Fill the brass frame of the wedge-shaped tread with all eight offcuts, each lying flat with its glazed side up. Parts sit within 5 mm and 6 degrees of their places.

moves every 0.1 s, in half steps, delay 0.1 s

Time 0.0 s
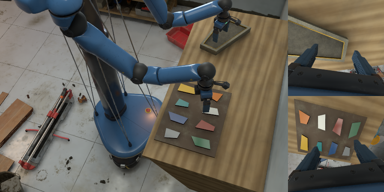C556 R542820450503600500505499400094e468788471 L579848579501600500435501424094e501808577

hold
B501497494
B504490479
B507481462
L497496491 B508476453
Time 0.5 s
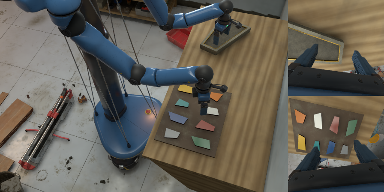C556 R535820440503600499499499400094e462788464 L580848567501600499430500429094e502808567

B508477454
B506482465
B503491483
hold
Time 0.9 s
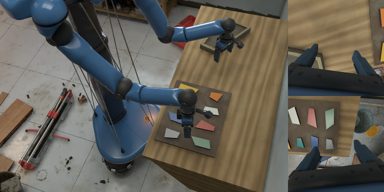C556 R520821417504600500489501401094e451788452 L577847539502600501423502436094e501808551

hold
hold
hold
hold
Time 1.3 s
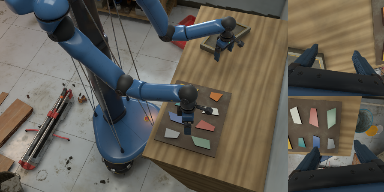C556 R522820422503600499489499401094e451788454 L579848543501600499423500436094e501808552

hold
hold
R500496506
hold
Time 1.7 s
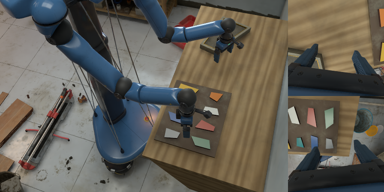C556 R520820419503600499489500401094e451788453 L578847541501600500423501436094e501808552

R501500502 L501502502 B500500500
R489506486500502500500 L493498481499502496500
R471512471499506498500 L486496456497506491500
R450518456499510496500 L478498435493508481500
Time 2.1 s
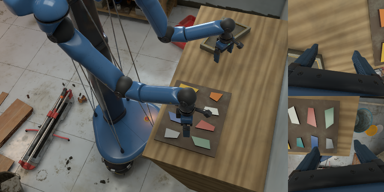C556 R518821417504600498487499401094e449789452 L578848537504600498422502438094e498809551

R434522447497512495500 L473500423489508474500
R427522445497514495500 L475500424484510470500
R424522446497516495500 L479502429482510470500
R419522449495516496500 L479504429480510469500
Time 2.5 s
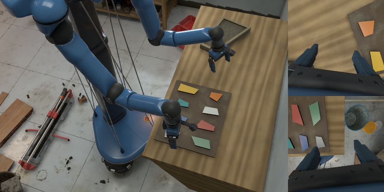C556 R503826405508600496476498403094e437796450 L572848521525596487419513443094e484813551

R414522452495516496500 L477506424477510470500
R411520457495516496500 L474506413476512476500
R409518463495516496500 L473506402477514481500
R406518466495516496500 L470508397481516488500
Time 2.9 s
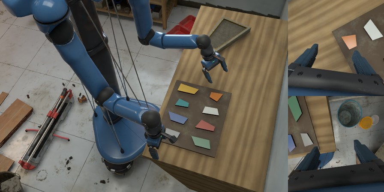C556 R486830396510599492466496406094e427802451 L567849505539587471418519446094e474814554

R405516468495516496500 L469510395486516498500
R405514474494516498500 L469510395491516503500
R404512480494516498500 L469512393494516505500
R402512486494518498500 L469514393496518507500
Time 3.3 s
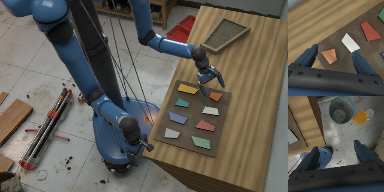C556 R462834389512598486453493412094e411808456 L559852479536584458412516456094e476813551

R402510492492518498500 L470512391495518509500
R402504500492518498500 L469512393499516510500
R400498506494518498500 L470512397503516511500
R400494512494518498500 L471514400507516512500
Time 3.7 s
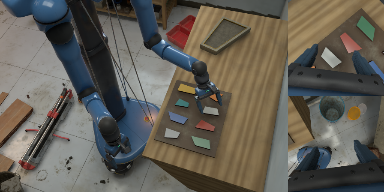C556 R440835389512597479441490420094e401812465 L553855455524585454406509468094e485811540

R403494517492520500500 L473516400509516513500
R407492525492520500500 L471518400505516510500
R412490530492518500500 L468520403502514507500
R419488532493518502500 L468522411500512506500
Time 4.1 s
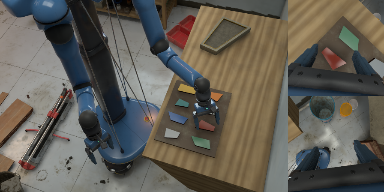C556 R419833394510596472430486430094e394814479 L546859433512589456402503479094e493805524

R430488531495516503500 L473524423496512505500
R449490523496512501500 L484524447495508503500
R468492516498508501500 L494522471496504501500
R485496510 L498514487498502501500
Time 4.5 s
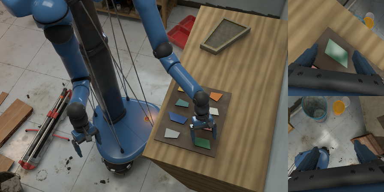C556 R407831399506595468424484437094e392813487 L542864420507588453401500485094e496800515

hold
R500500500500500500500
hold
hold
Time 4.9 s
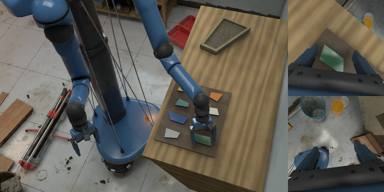C556 R407831399506595468424484438094e392813488 L542865420507588453401500485094e496800514

hold
L502492509
R500498500 L503486518500502500500
L507492527500504500500
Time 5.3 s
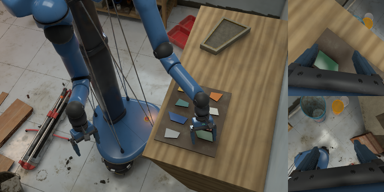C556 R407831399506595468424484438094e392813487 L542863422507588453401500486094e496801516

L507502531500504500500
L505510525
L504512514
R500500500 L502508507
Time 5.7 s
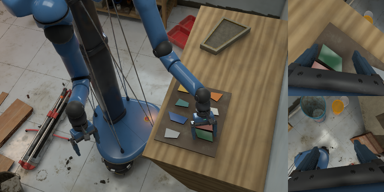C556 R407831400506595468424484438094e392813487 L544865427506588453401500488094e495803520

hold
hold
hold
L504490507500502500500
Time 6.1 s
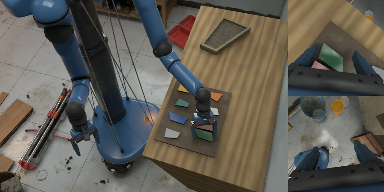C556 R407831399506595468424484438094e392813488 L544865427506588453401500488094e495803520

L508484517
L509496517500502500500
L507512512
L504512507500502500500
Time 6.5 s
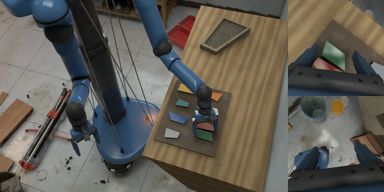C556 R407831400506595468424484438094e392813488 L545865430505588453401500489094e496803522

hold
hold
hold
L498510499
L498522499
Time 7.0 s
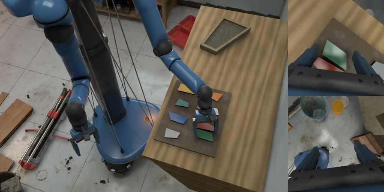C556 R407831399506595468424484438094e392813488 L546866431505588453401500490094e496803522

L500526500
L500526500
L500520500
L500510500
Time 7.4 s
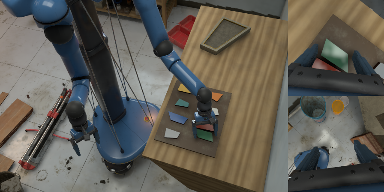C556 R407831399506595468424484438094e392813488 L545871431505588453401500490094e496803521

L500504500
hold
hold
L500498500500500500460
L500498500500500500460
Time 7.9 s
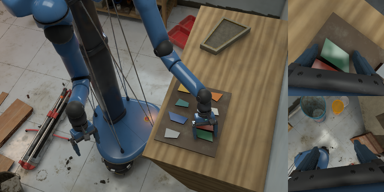C556 R407831399506595468424484438094e392813488 L545873430505588453401500490094e496803521

L500500500500500500460
hold
hold
L498498499500500500460
L498498499500500500460
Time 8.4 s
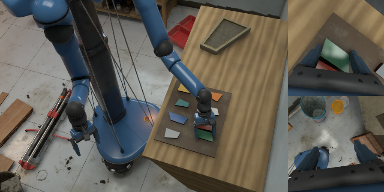C556 R407831399506595468424484438094e392813488 L545873430505588453401500490078e496803521

L500500500500500500490
L500498500500500500490
L499492502500500500490
L500484500
L500472500
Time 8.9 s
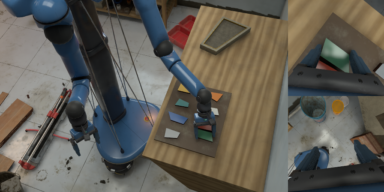C556 R407831399506595468424484438094e392813488 L545872430505588453401500490078e496803521

L500464500
L499468502
L499480502
L500490500
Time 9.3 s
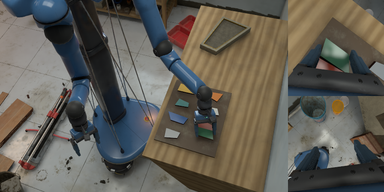C556 R407831399506595468424484438094e392813488 L545865430505588453401500490078e495804522

L500496500
hold
hold
L510490507500502494500
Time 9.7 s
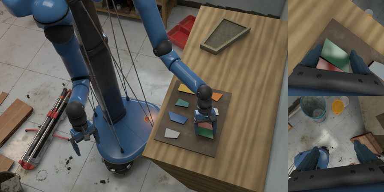C556 R407831399506595468424484438094e392813488 L545864430505588453401500490078e495804522

L524480518502506486500
L537480530504510478500
L549482540506514473500
L551488544509516469500
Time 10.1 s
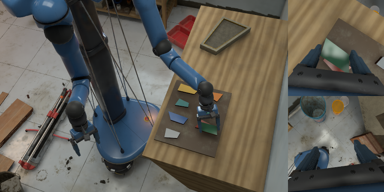C556 R407831399506595468424484438094e392813488 L553860436515588455401515497078e495805525

L550490544512514468500
L547492545515514469500
L547492547517514470500
L545490547519514472500
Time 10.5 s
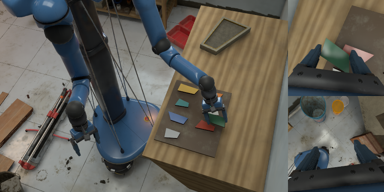C556 R407831399506595468424484438094e392813488 L564859447531587462408538511078e493807529

L540492547521514473500
L538492549524514476500
L536492546526514476500
L534492546527512479500
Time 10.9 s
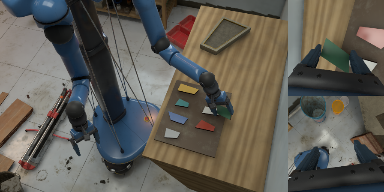C556 R407831400506595468424484438094e392813488 L573857457544586472419551529077e493808532

L533494545530512482500
L532494547532512484500
L531496549533512487500
L529496550534512491500
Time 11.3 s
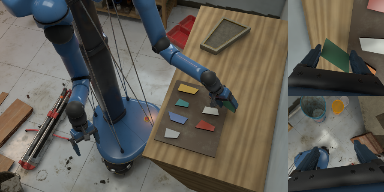C556 R407831399506595468424484438094e392813488 L580856468552585488429551549077e494808532

L525496549533512493500
L523496551534512498500
L521496550535512500500
L521498550534510504500
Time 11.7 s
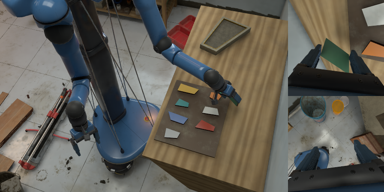C556 R407831399506595468424484438094e392813488 L585855479554584505436537567077e496807531

L518498551536510506500
L518496551535512510500
L518498553532512512500
L515498555531512515500
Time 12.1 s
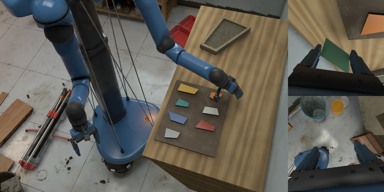C556 R407831399506595468424484438094e392813488 L589855490549584523441513579077e500805529

L511498555530510517500
L509498555529510521500
L508498557527512523500
L506498558524512524500
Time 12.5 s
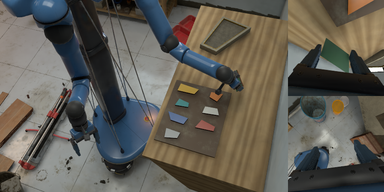C556 R407831399506595468424484438094e392813488 L592855503539584537448486584077e505803529

L504498557524512526500
L502498557521512527500
L502498557519510528500
L500496556516510532500
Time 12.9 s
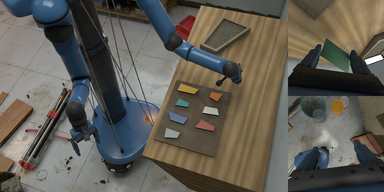C556 R407831399506595468424484438094e392813488 L592855515525584548461463585077e511800530

L497498558513512533500
L497500560509512534500
L494500561505512533500
L492500562502512534500
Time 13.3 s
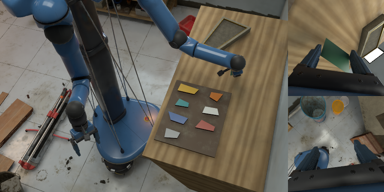C556 R407831399506595468424484438094e392813488 L592855528508585552481450584077e516799533

L489500564500512535500
L487500565496512534500
L486500567492512533500
L484502568490514533500
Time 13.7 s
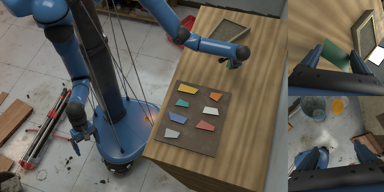C556 R407831399506595468424484438094e392813488 L589855541492586551500449586077e519798537

L482502568489514530500
L480504569485514529500
L479504571483514528500
L478504573479514527500
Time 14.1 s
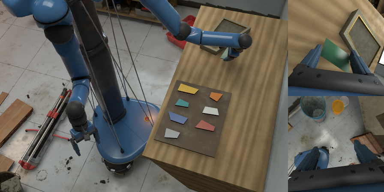C556 R407831399506595468424484438094e392813488 L585857558475587542523463590077e521798547

L476504574478516525500
L473506576477516522500
L473510576477514520500
L473514569478514518500
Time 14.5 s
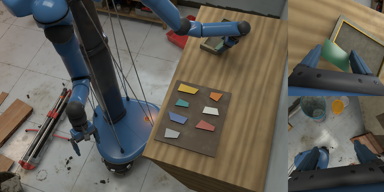C556 R407831399506595468424484438094e392813488 L580858573465588531537483591077e521799554

L476514560479512515500
L481514542485508508500
L489514524493506504500
L493510510497504503500
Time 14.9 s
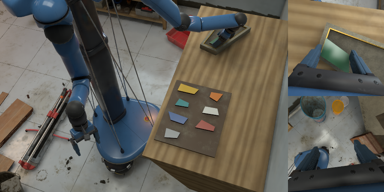C556 R407831400506595468424484438094e392813488 L575861584458588522545499589077e521798561

hold
hold
hold
L500504500
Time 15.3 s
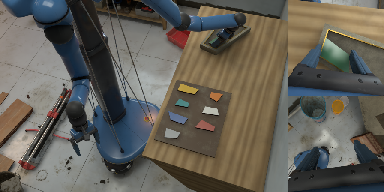C556 R407831399506595468424484438094e392813488 L575862585458588522546500589077e521798562

L500508500
L500510500
L500510500
L502508499
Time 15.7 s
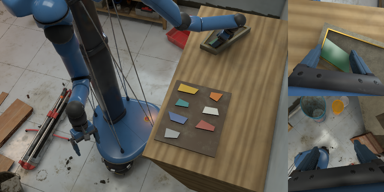C556 R407831400506595468424484438094e392813488 L575864585458588522546500589077e521798562

L501506498
L500502500
hold
hold
L500500500
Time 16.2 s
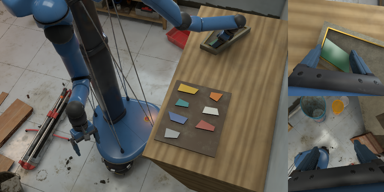C556 R407831400506595468424484438094e392813488 L575866585458588522546500589077e522798562

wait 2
L499500498
L499500496
L499502498
L500502500500498500514
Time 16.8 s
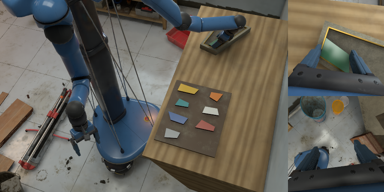C556 R407831400506595468424484438094e392813488 L575866585458588522546500589077e522798562

L500500500500498500507
hold
hold
hold
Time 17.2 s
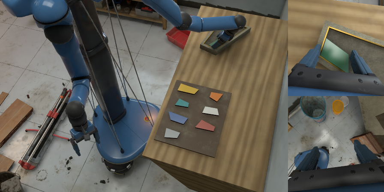C556 R407831400506595468424484438094e392813488 L575866585458588521545500589084e522797562

hold
L501498498
L503484490502500499500
L509470478507502496500
L520464454514502494500
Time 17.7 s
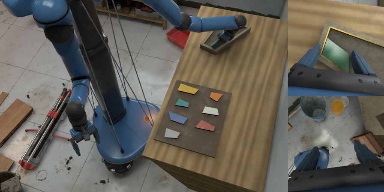C556 R407831400506595468424484438094e392813488 L576863582459588524546497589084e521798560

L529464429522502490475
L532472412525504487500
L530482407526504483500
L525486407525504478500
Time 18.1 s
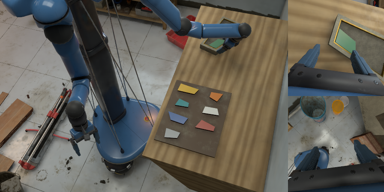C556 R407831400506595468424484438094e392813488 L582857567467586538546480586081e522798553

L520490410523504473500
L516492411517504470500
L514492412512506468500
L509492413508506467500
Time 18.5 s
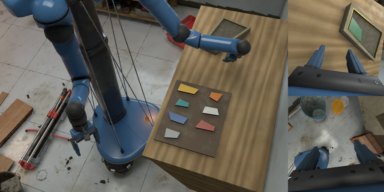C556 R407831400506595468424483438094e392813488 L587855544489584553541455579059e517799539

L502496415502506465500
L498498416498506466500
L493500419494506465500
L489502417489506466500
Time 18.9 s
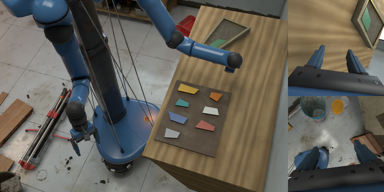C556 R407831399506595468424484438094e392813488 L586854525515584553531445578059e508803534

L485502418487506467500
L484502420484506468500
L479504423481506472500
L475506424479506473500
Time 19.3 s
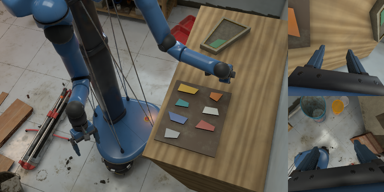C556 R407831399506595468424484438094e392813488 L583855509535583544522447582059e501805533

L470508424476506474500
L468510426473508477500
L465510427470508481500
L460512430467506484500
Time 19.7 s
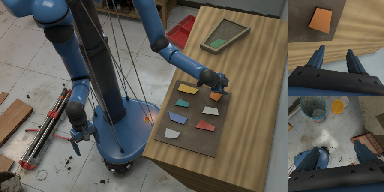C556 R407831399506595468424484438094e392813488 L577856493552581526518460590059e492809534

L457516433466508488500
L456518437465508492500
L455518441466508494500
L455520447470508497500
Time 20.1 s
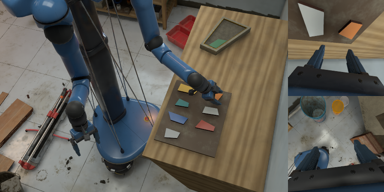C556 R407831399506595468424484438094e392813488 L567860478560580502520482596059e484811539

L460520453473506500500
L470520468481504501500
L480518482489502501500
L492512493
